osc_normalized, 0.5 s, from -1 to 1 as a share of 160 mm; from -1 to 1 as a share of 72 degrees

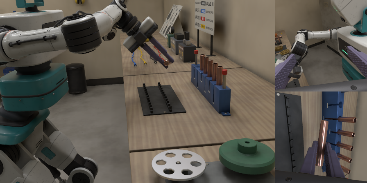R 556 -3 134, 67 11 -74, 74 -2 67, 18. L 329 176 390, -26 -94 -21, -96 27 -1, 128. Camera 566 -1045 372, -12 94 -32, 99 10 -6

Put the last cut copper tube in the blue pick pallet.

[0.323, 0.489, 0.150, -0.599, -0.312, 0.504, 1.00, 0.000, 0.000, 0.000, 0.000, 0.000, 0.000, -1.00]
